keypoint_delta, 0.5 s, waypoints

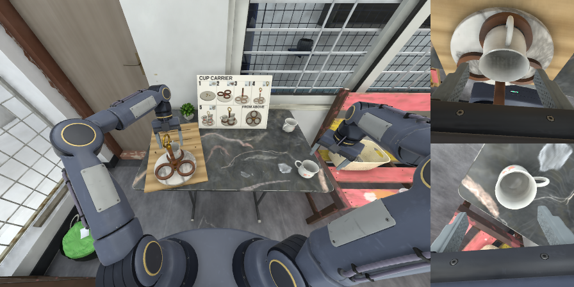R 441 469 336, 9 100 4, -67 3 74, 90. L -205 500 443, 9 91 -41, 98 0 22, 84. Base. Head 0 48. Camera 896, 0 75 67, 100 0 0

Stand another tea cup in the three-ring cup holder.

R450521535465491451626491507 L430473458501511605576507487 B500500500 E501500
